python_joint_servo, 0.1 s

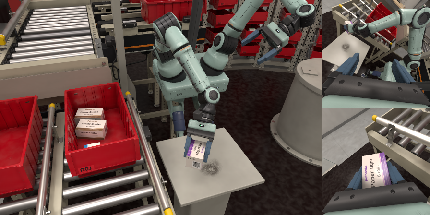R joints -2 35 5 101 72 -47 122, 529 -245 157, 62 -44 -65, -59 -81 -1, 59. L joints -5 0 0 100 37 77 104, 302 67 415, -5 -83 -55, -91 -18 37, 94. Torso joints 280. Camera 1016 -524 787, -76 23 -60, 29 96 0
right.servo_j([-0.040, 0.610, 0.093, 1.760, 1.256, -0.824, 2.126])
right.gripper.move(0.059)
left.servo_j([-0.083, 0.003, -0.005, 1.753, 0.649, 1.349, 1.822])
left.gripper.move(0.094)
torso.move(0.280)

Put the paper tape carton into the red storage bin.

right.servo_j([0.048, 0.383, 0.083, 1.879, 1.134, -0.580, 2.002])
right.gripper.move(0.049)
left.servo_j([-0.083, 0.003, -0.005, 1.754, 0.648, 1.348, 1.822])
